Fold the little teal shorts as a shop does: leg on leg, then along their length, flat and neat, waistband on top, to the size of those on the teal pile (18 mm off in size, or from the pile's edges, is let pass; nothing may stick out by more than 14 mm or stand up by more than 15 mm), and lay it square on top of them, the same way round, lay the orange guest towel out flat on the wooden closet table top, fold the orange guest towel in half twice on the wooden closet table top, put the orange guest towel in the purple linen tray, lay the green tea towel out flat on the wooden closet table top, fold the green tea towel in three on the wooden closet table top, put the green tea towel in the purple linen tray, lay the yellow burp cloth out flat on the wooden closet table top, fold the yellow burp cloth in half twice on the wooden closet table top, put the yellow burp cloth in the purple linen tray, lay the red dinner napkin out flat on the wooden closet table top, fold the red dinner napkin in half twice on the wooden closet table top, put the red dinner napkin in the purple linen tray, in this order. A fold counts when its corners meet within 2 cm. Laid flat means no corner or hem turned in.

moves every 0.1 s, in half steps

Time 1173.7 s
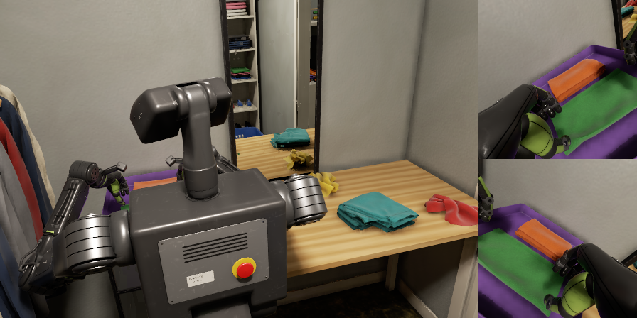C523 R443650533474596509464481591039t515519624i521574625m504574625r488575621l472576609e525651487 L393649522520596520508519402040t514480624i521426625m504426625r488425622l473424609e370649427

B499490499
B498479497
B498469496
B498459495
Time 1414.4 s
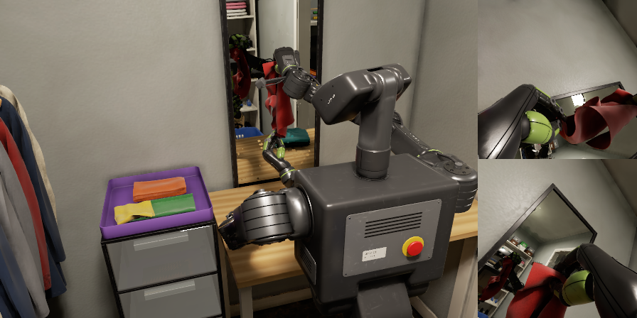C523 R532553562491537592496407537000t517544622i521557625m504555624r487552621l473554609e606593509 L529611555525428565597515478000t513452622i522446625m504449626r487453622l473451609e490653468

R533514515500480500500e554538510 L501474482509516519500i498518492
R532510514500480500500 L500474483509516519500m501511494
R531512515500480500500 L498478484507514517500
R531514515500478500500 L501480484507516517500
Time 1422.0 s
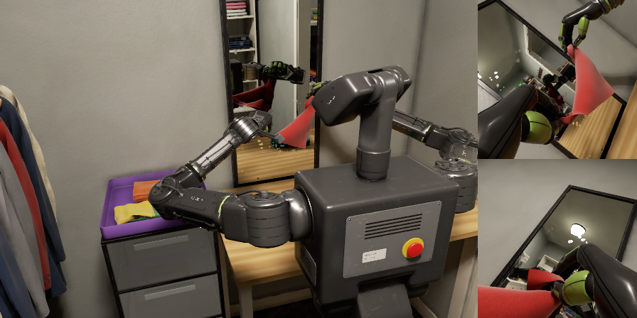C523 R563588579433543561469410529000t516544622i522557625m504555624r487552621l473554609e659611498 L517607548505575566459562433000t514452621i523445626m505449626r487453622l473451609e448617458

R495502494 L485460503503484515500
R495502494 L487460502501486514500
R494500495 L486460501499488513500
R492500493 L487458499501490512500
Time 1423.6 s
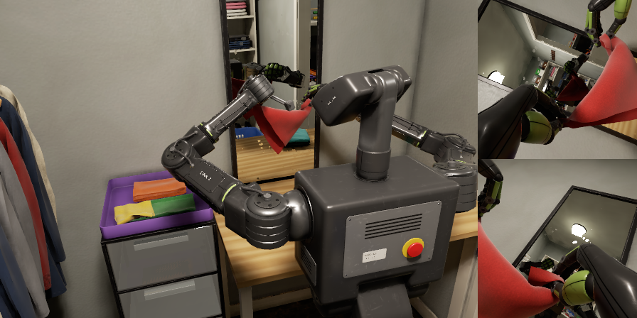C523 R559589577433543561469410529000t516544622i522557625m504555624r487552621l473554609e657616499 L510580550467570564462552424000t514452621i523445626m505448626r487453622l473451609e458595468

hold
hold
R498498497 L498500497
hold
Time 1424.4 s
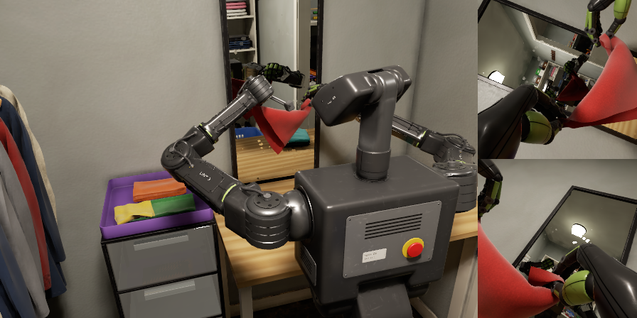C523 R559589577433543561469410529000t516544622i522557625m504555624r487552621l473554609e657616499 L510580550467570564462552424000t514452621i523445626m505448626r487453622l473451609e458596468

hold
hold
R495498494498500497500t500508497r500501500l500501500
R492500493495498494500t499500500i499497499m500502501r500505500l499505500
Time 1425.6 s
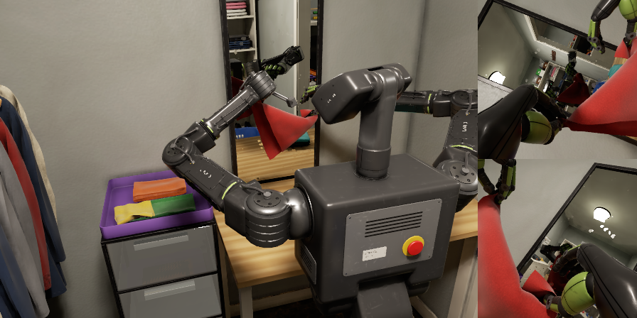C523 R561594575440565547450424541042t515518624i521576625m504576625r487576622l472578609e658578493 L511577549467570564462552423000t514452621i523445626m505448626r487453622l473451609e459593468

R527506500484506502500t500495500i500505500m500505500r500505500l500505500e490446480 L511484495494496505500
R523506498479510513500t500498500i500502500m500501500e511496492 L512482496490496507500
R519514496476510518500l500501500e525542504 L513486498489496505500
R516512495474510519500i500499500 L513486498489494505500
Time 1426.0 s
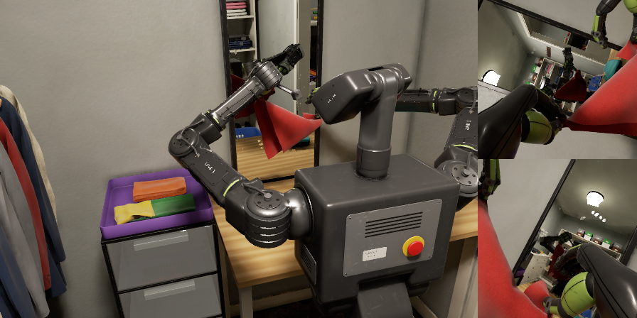C523 R566596575436566540460427556048t515516624i521578625m504578625r487579622l472581609e660576491 L514574549463573558463545419000t514452621i523446626m505448626r487453622l473451609e463588471

R515510494475512521500i500499500 L509486496489494508500
R514508492477512519500t500501500r500499500l500499500 L508484494489494508500
R520510493477512519500 L510486493488494507500
R516508491477510519500m500499500 L510484493490494507500
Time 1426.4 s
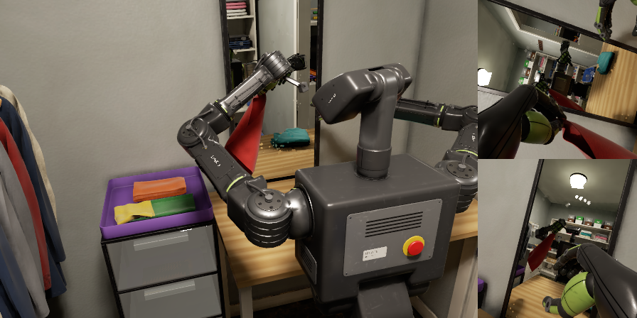C523 R569598574430562534476434571047t515516624i521578625m504578625r487578622l472580609e666591492 L516571548456575549464535414000t514452621i523446626m505448626r487453622l473451609e469582473

R515510489477510519500 L508484494490496507500
R512508489477510519500t500501500i500499500m500499500r500499500l500499500 L509486496488496507500
R513508491477512519500 L508486497488494507500
R513508491477512519500i500499500m500499500 L508488497490494507500
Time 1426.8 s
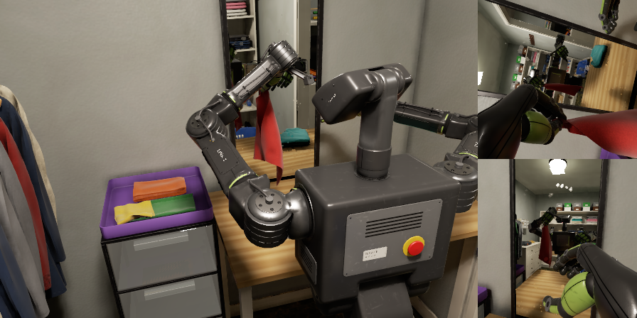C523 R572600573424557530492445583045t515517624i521577625m504577625r487577622l472579609e669598490 L518569547450577541466526410000t514452621i523446626m505448626r487453622l473451609e475577474

R512510489477512519500t500504500i500498500 L508486497490494507500
R511508487477510519500t500501500i500499500m500499500r500499500l500499500 L508486494490494507500
R511508487477510519500 L508486494489494508500
R512508486477512519500m500499500r500499500 L506488495489496508500
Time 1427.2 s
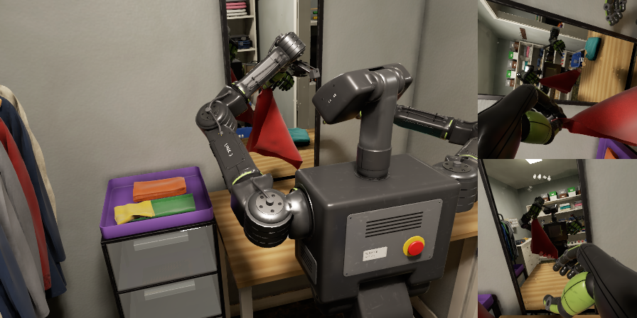C523 R575602570418551527506461592043t515518624i521576625m504576625r487577622l472578609e671602488 L520566547444577532469516406000t514452621i523446626m505448626r487453622l473451609e482572475

R509508486477510519500 L508488497489496505500
R507508485477510519500t500501500i500499500r500499500l500499500 L506488495489494505500
R507506485477512519500 L506488495489494508500
R505504484477512519500m500499500r500499500l500499500 L506488495489496508500e535474494
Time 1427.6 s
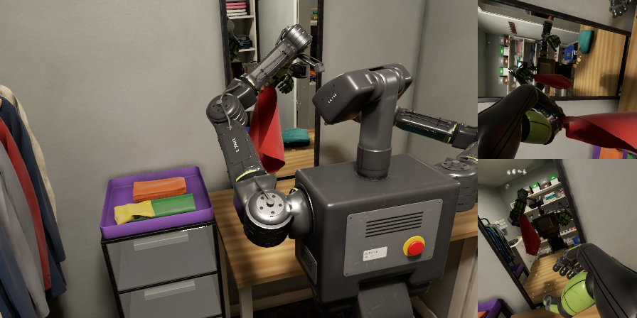C523 R577604568413543526519479596041t515519624i521575625m504575625r487576622l472578609e673605486 L521564546439576523472506404000t514452621i523446626m505448626r487453622l473451609e489568475

R505506484477510519500 L508486494490496507500e534474492
R504506482477510519500 L508486494490494507500
R502504486480508517500 L506490495492496506500
R500504490485506511500 L502496496494496505500
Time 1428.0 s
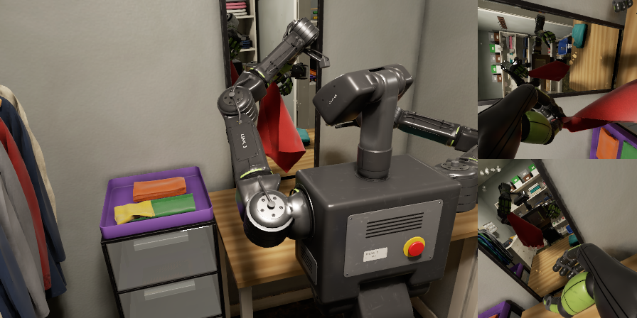C523 R578605565410535526527497596041t515519624i521575625m504575625r487575622l472577609e675607485 L523562545435575516475499403000t514451621i523446626m505448626r487453622l473451609e496563474

R498504494492504506500 L499498496
hold
hold
hold
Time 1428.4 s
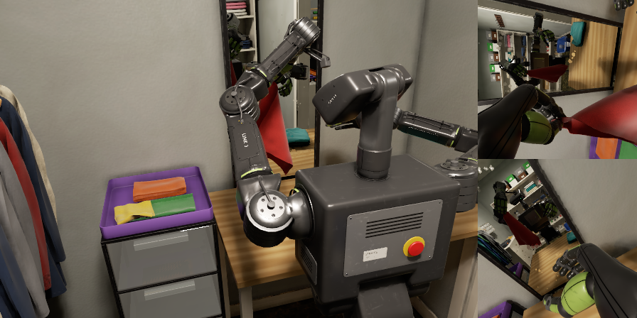C523 R578606565410534526528500596041t515519624i521575625m504575625r487575622l472577609e675608485 L523562545435574515476498403000t514451621i523446626m505448626r487453622l473451609e498563474

R499496496
hold
hold
hold
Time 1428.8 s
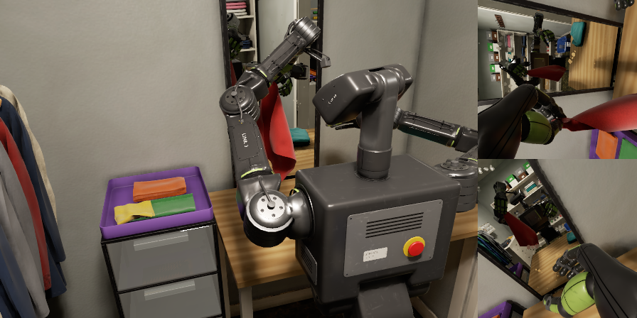C523 R578606565410534526528500596041t515519624i521575625m504575625r487575622l472577609e675608485 L523562545435574515476498403000t514451621i523446626m505448626r487453622l473451609e498563474

L498498497499500498500
hold
hold
hold
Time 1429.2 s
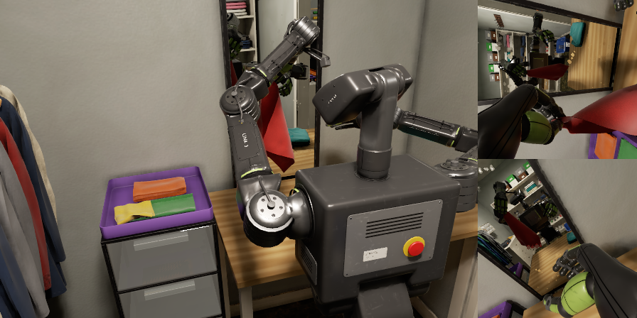C523 R578606565410534526528500596041t515519624i521575625m504575625r487575622l472577609e675608485 L523562545435575514476497403000t514451621i523446626m505448626r487453622l473451609e498563474

hold
hold
hold
hold
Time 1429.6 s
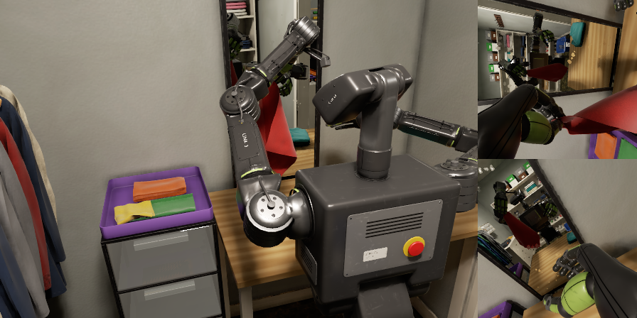C523 R578606565410534526528500596041t515519624i521575625m504575625r487575622l472577609e675608485 L523562545435575514476497403000t514451621i523446626m505448626r487453622l473451609e498563474

hold
hold
hold
hold
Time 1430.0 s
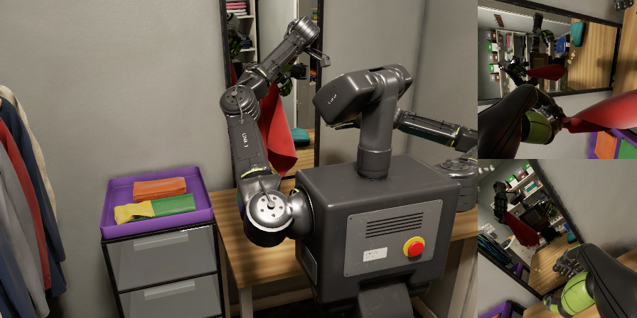C523 R578606565410534526528500596041t515519624i521575625m504575625r487575622l472577609e675608485 L523562545435575514476497403000t514451621i523446626m505448626r487453622l473451609e498563474

hold
hold
hold
hold
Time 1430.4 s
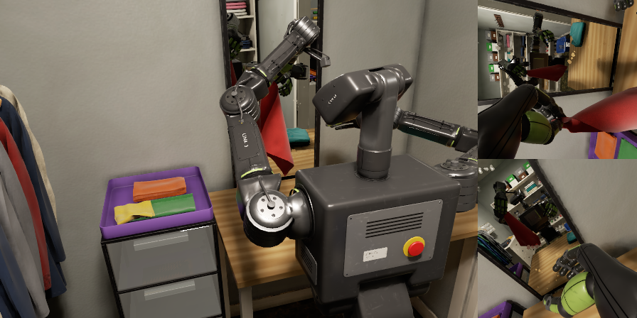C523 R578606565410534526528500596041t515519624i521575625m504575625r487575622l472577609e675608485 L523562545435575514476497403000t514451621i523446626m505448626r487453622l473451609e498563474

hold
hold
hold
hold
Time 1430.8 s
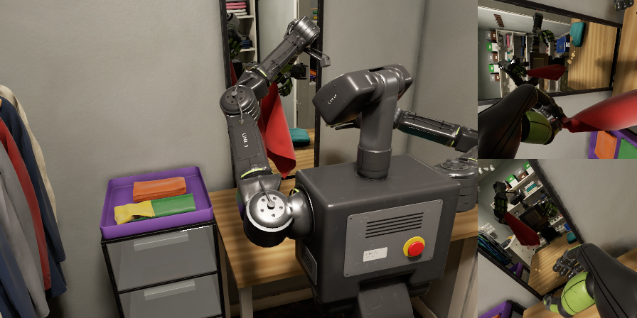C523 R578606565410534526528500596041t515519624i521575625m504575625r487575622l472577609e675608485 L523562545435575514476497403000t514451621i523446626m505448626r487453622l473451609e498563474

hold
hold
hold
hold
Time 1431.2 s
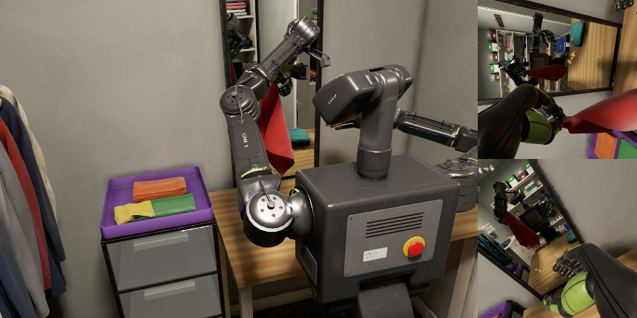C523 R578606565410534526528500596041t515519624i521575625m504575625r487575622l472577609e675608485 L523562545435575514476497403000t514451621i523446626m505448626r487453622l473451609e498563474

hold
hold
hold
hold
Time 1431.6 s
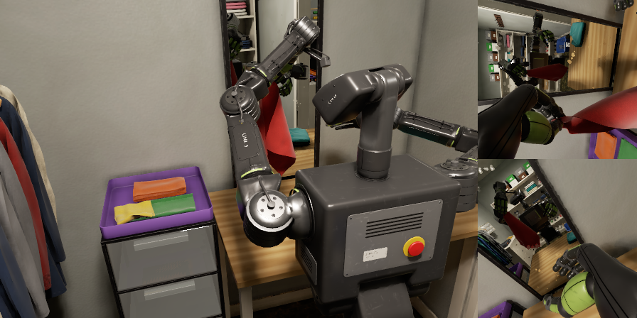C523 R578606565410534526528500596041t515519624i521575625m504575625r487575622l472577609e675608485 L523562545435575514476497403000t514451621i523446626m505448626r487453622l473451609e498563474

hold
hold
hold
hold
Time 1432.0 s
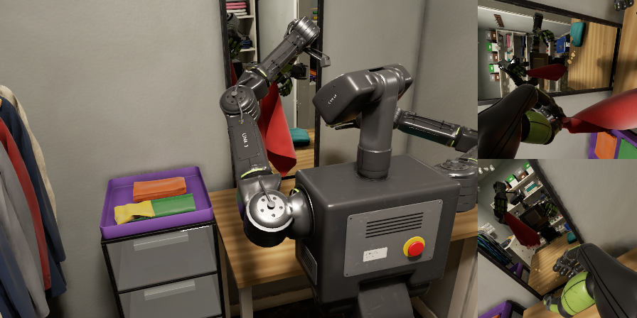C523 R578606565410534526528500596041t515519624i521575625m504575625r487575622l472577609e675608485 L523562545435575514476497403000t514451621i523446626m505448626r487453622l473451609e498563474

hold
hold
hold
hold
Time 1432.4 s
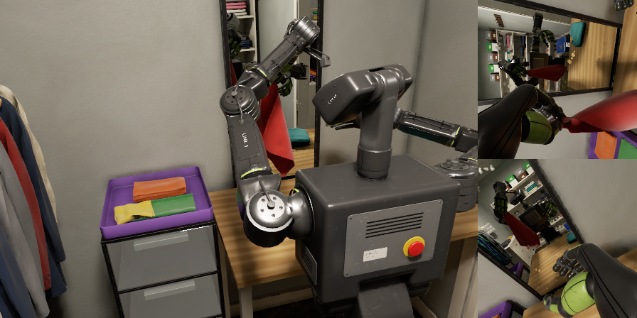C523 R578606565410534526528500596041t515519624i521575625m504575625r487575622l472577609e675608485 L523562545435575514476497403000t514451621i523446626m505448626r487453622l473451609e498563474

hold
hold
hold
hold
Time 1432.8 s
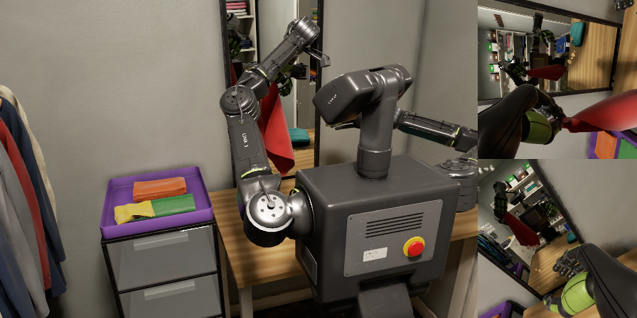C523 R578606565410534526528500596041t515519624i521575625m504575625r487575622l472577609e675608485 L523562545435575514476497403000t514451621i523446626m505448626r487453622l473451609e498563474

hold
hold
hold
hold
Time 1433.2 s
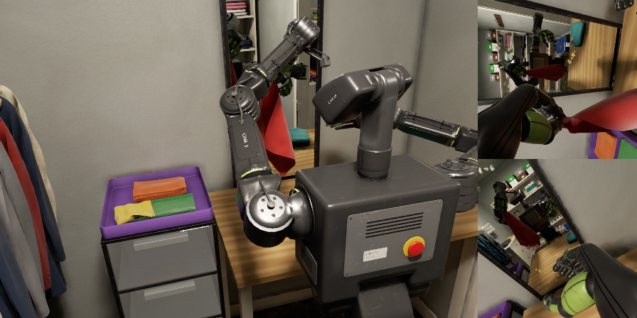C523 R578606565410534526528500596041t515519624i521575625m504575625r487575622l472577609e675608485 L523562545435575514476497403000t514451621i523446626m505448626r487453622l473451609e498563474

hold
hold
hold
hold
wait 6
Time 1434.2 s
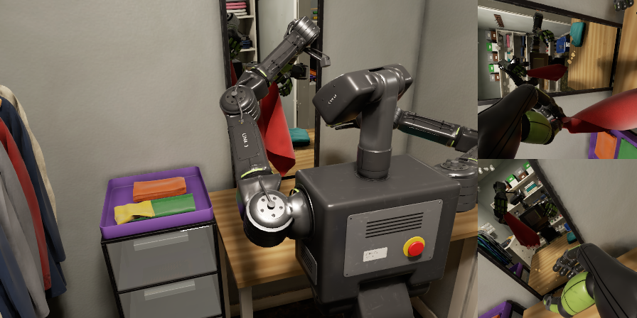C523 R578606565410534526528500596041t515519624i521575625m504575625r487575622l472577609e675608485 L523562545435575514476497403000t514451621i523446626m505448626r487453622l473451609e498563474

hold
hold
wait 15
R490504480501504502500m500501500r500499500l500499500
R483510460502508506500t500505499i500498500m500499500
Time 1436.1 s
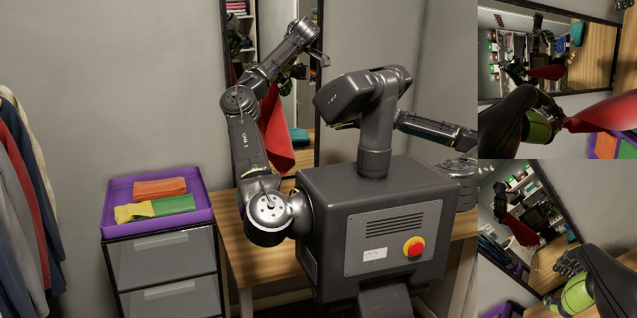C523 R578606563410533527529500596041t515519624i521575625m504575625r487575622l472577609e675608485 L523562545435575514476497403000t514451621i523446626m505448626r487453622l473451609e498563474

R475516442504512509500t500501500i500499500m500501500r500499500l500499500e504522495
R465520429505516511500t500505499i500497499m500499500r500499500l500499500e494528502
R458522422505518514500t500499500i500499500m500501500r500499500l500499500e482538513
R455518424506518515500t500504500i500498500m500499500r500498500l500498500e471542524
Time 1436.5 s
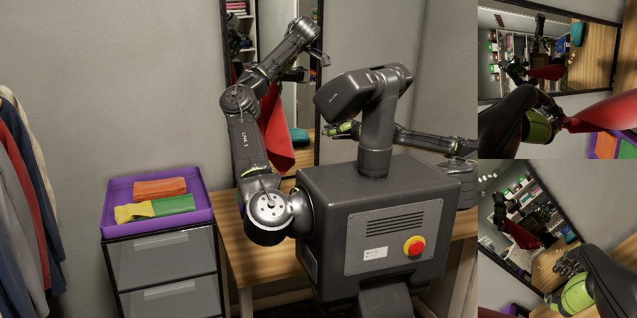C523 R572610550411525538539499592036t515523624i521572625m504575625r487574622l472576609e674614485 L523562545435575514476497403000t514451621i523446626m505448626r487453622l473451609e498562474

R453524425505518514500t500499501i500500501m500497501e456554532
R451522427507518512500t500504500i500499500m500499500r500498500l500498500e437574536
R447520427508518511500t500499500i500499500m500497500e410600536
R442522428507520510500t500505499i500497499m500499499r500498500l500498500e382620529
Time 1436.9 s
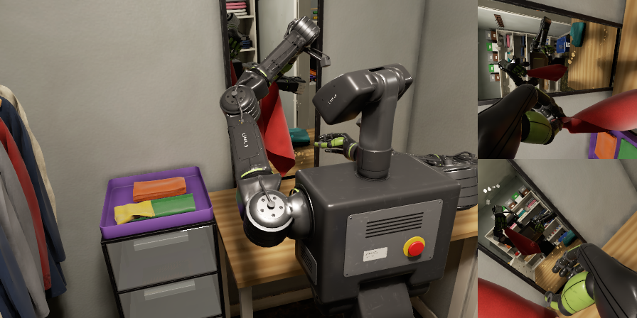C523 R562615535415514551551499586033t515524624i521571625m504573625r487572622l472574609e661630492 L523562545435575514476497403000t514451621i523446626m505448626r487453622l473451609e498563474

R438518432506520508500t500499500i500498500m500497500e361620517
R431516436506520508500t500504500m500499500r500498500l500498500e351610500
R427516444506522508500t500499500m500498500r500499500e348596482
R426514453506522508500t500504500i500498500m500499500r500499500e354582466
